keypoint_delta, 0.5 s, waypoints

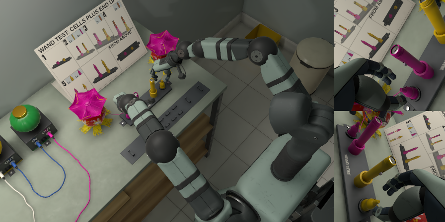R -56 1110 792, 0 100 0, -99 0 15, 32, tips 13 17 105, 20 62 106, 6 62 106, -8 34 55. L -193 1108 648, 0 100 0, 53 -1 -85, 33, tips 13 -17 105, 20 -62 106, 5 -62 106, -8 -34 55. Base. Camera 2010, -3 87 50, 100 3 0

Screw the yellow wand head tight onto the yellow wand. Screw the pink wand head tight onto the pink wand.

R499541500496500502505500499t500501500i500500500m500499500r500500500 L500542499498499504503499496t500499500i500500500m500502500r500500500 B500500500
